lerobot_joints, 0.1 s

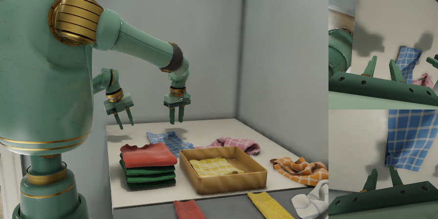R joints 77 0 -95 48 104 -80 -15, 557 3 867, 5 11 -99, -100 5 -5, 34. L joints 14 14 -49 123 50 -132 -14, 344 68 870, 33 -3 -94, 86 -39 32, 36. Torso joints 379. Base. Camera -233 -977 1222, 58 78 -24, 81 -59 1
{"right_j1.pos": 76.7, "right_j2.pos": 0.1, "right_j3.pos": -95.0, "right_j4.pos": 48.1, "right_j5.pos": 103.6, "right_j6.pos": -79.7, "right_j7.pos": -15.0, "right_grip.pos": 31, "left_j1.pos": 14.3, "left_j2.pos": 13.9, "left_j3.pos": -48.9, "left_j4.pos": 123.0, "left_j5.pos": 50.5, "left_j6.pos": -131.6, "left_j7.pos": -13.8, "left_grip.pos": 33, "t1.pos": 379.5, "forward.pos": 0.0, "left.pos": 0.0, "turn_left.pos": 0.0}

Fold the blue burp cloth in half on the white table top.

{"right_j1.pos": 77.1, "right_j2.pos": -0.3, "right_j3.pos": -94.7, "right_j4.pos": 49.0, "right_j5.pos": 103.5, "right_j6.pos": -81.8, "right_j7.pos": -20.6, "right_grip.pos": 31, "left_j1.pos": 14.3, "left_j2.pos": 13.8, "left_j3.pos": -48.9, "left_j4.pos": 123.0, "left_j5.pos": 50.5, "left_j6.pos": -131.6, "left_j7.pos": -13.8, "left_grip.pos": 33, "t1.pos": 379.5, "forward.pos": 0.1, "left.pos": 0.1, "turn_left.pos": 0.0}
